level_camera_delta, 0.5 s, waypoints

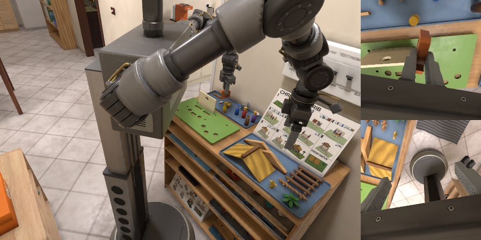R 363 452 556, 0 100 0, -34 0 -94, 110. L 303 671 1221, 4 100 4, 33 3 -94, 15. Base. Camera 862, 2 59 80, 100 -4 0

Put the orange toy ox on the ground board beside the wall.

R500501500500500500500 L429469531498395491485 B500500500
